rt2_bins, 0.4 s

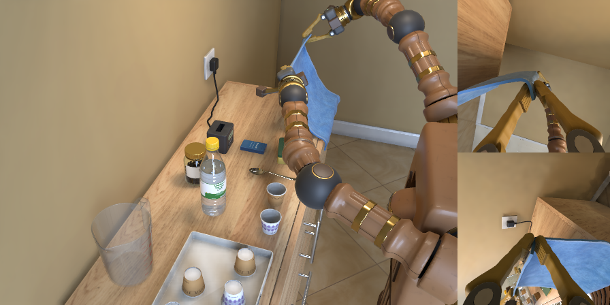R 498 -668 207, 79 26 -56, -58 0 -81, 2. L 497 -363 213, 25 -96 -15, 49 -1 87, 2. Camera 297 794 789, 25 -76 -60, -95 -32 0

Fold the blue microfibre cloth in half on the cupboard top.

0 129 128 127 128 128 128 245 128 128 128 128 128 128 253
